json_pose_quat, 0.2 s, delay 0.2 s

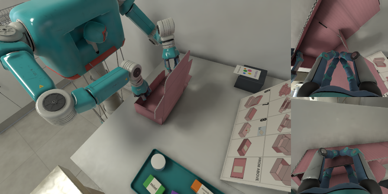R 381 -2 46, 3 21 -98, 67 72 17, 2, tips 0 -8 119, 9 0 119, 0 8 119, -8 0 119. L 462 163 125, 35 -21 -91, 5 98 -21, 7, tips 0 10 123, 10 0 123, 0 -10 123, -10 0 123. Base. Camera 720 -349 605, -45 47 -76, 80 59 -11
{"right": {"position": [0.381, -0.002, 0.046], "rotation": [0.024, -0.361, -0.927, -0.103], "gripper": 0.002, "thumb": [0.000, -0.008, 0.119], "index": [0.009, 0.000, 0.119], "middle": [0.000, 0.008, 0.119], "ring": [-0.008, 0.000, 0.119]}, "left": {"position": [0.462, 0.163, 0.125], "rotation": [0.180, 0.005, 0.978, -0.107], "gripper": 0.007, "thumb": [0.000, 0.010, 0.123], "index": [0.010, 0.000, 0.123], "middle": [0.000, -0.010, 0.123], "ring": [-0.010, 0.000, 0.123]}, "base": [0.000, 0.000, 0.000]}

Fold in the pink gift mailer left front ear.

{"right": {"position": [0.376, -0.021, 0.045], "rotation": [0.023, -0.378, -0.920, -0.103], "gripper": 0.000, "thumb": [0.000, 0.004, 0.110], "index": [-0.015, 0.000, 0.101], "middle": [0.000, -0.015, 0.102], "ring": [0.015, 0.000, 0.101]}}
